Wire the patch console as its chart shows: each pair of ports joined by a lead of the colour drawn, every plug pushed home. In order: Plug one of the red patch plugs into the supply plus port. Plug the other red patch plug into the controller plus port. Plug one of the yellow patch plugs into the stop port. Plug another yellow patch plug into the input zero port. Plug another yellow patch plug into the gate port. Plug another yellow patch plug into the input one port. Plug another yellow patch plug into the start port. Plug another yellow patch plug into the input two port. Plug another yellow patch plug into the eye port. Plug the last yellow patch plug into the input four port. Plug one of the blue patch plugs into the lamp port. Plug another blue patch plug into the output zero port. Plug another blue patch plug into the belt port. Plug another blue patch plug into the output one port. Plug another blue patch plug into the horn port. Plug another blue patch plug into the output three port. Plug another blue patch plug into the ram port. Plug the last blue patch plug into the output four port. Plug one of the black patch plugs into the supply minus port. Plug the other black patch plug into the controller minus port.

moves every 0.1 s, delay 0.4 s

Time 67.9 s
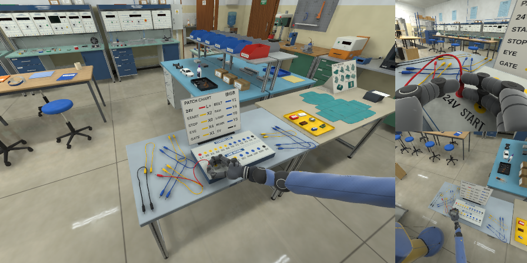C539 R514671391411519541541501591003t500486660i515509660m485513661e671601303 E495538

R500498499
R502497498
R505495496
R510493494
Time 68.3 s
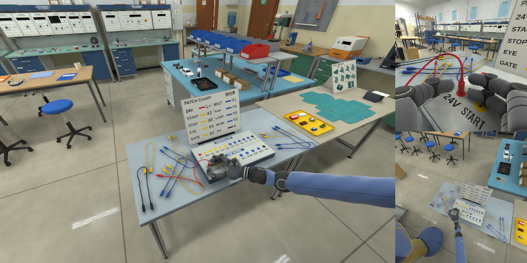C539 R514672391411519541541501591022t500477658i515521660m485521660e671601302 E495538

R515488492500500499500
R518481491499500498500
R520472490499500497500
R521462489498500496500
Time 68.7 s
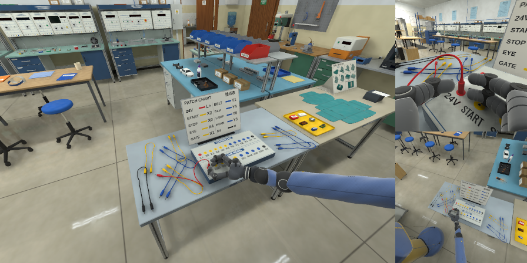C539 R516670390411519541541501591021t500477658i515521660m485521660e672600301 E495538

R522453489497500494500
R521446489496499492500e519458474
R520443490496499492500e517458474
R518447492497499493500
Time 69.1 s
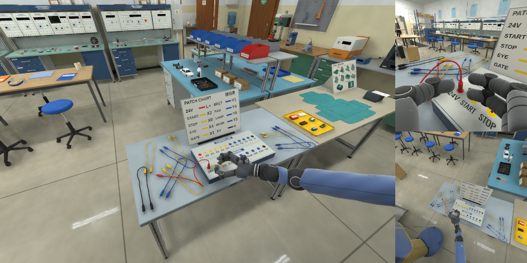C539 R524661386412522541542501591021t500477658i515521660m485521660e678592294 E495538

R515456493498499494500
R510470494498499496500
R505482496
R501491498499500499500
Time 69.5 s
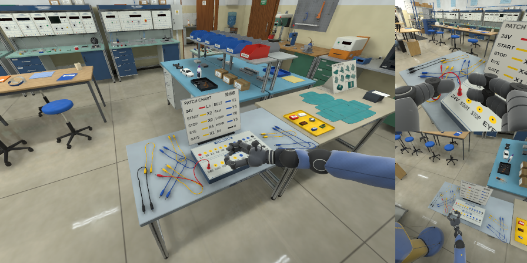C539 R534639382415534540542501591021t500477658i515521660m485521660e686576283 E495538

hold
hold
R495499500500496499500t500498500i500502500m500502500
R491499500500492497500t500489502i500510500m500510501
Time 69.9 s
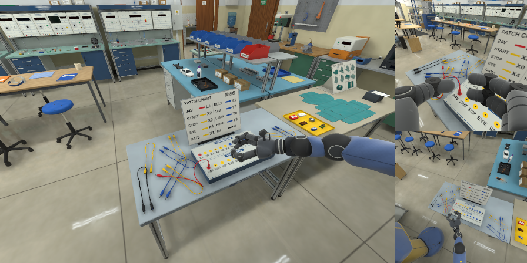C538 R538628380416539538542501591021t500477658i515521660m485521660e689568276 E495538

R485499501499486494500t500485504i500518508m500518508
R479499502498480492500t500482513i500524518m500524518
R473499503499476490500t500479516i500520515m500520515e477500556
R470498503499473488500
